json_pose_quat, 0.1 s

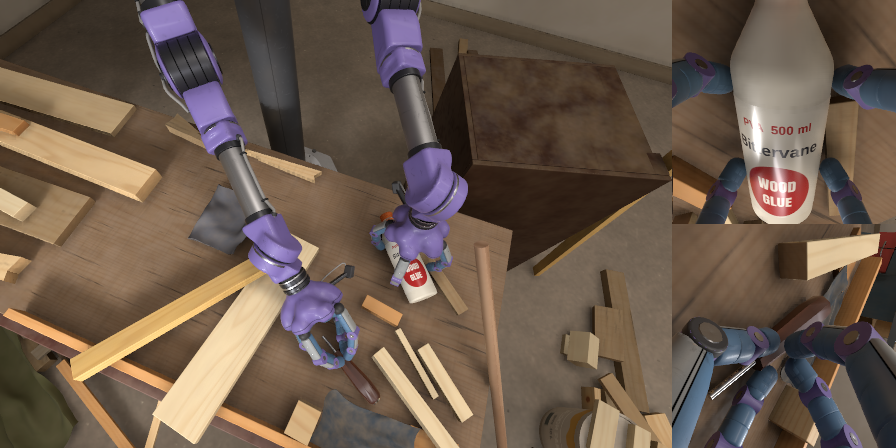R 904 -152 775, 82 19 -54, 53 -60 59, 14, tips 0 -19 177, 14 0 175, 0 15 175, -26 4 177. L 760 86 773, 9 0 -100, -65 76 -6, 107, tips 0 63 179, 64 0 179, 0 -63 179, -63 0 179. Camera 922 -193 1500, -38 19 -90, 40 92 3
{"right": {"position": [0.904, -0.152, 0.775], "rotation": [0.132, 0.767, 0.426, 0.461], "gripper": 0.014, "thumb": [0.000, -0.019, 0.177], "index": [0.014, 0.000, 0.175], "middle": [0.000, 0.015, 0.175], "ring": [-0.026, 0.004, 0.177]}, "left": {"position": [0.760, 0.086, 0.773], "rotation": [0.040, -0.349, 0.936, -0.018], "gripper": 0.107, "thumb": [0.000, 0.063, 0.179], "index": [0.064, 0.000, 0.179], "middle": [0.000, -0.063, 0.179], "ring": [-0.063, 0.000, 0.179]}}

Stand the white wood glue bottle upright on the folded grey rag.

{"right": {"position": [0.882, -0.153, 0.774], "rotation": [0.128, 0.775, 0.431, 0.445], "thumb": [0.000, -0.019, 0.176], "index": [0.016, 0.000, 0.175], "middle": [0.000, 0.016, 0.175], "ring": [-0.024, 0.000, 0.176]}, "left": {"gripper": 0.098, "thumb": [0.000, 0.058, 0.179], "index": [0.066, 0.000, 0.179], "middle": [0.000, -0.058, 0.179], "ring": [-0.058, 0.000, 0.179]}}
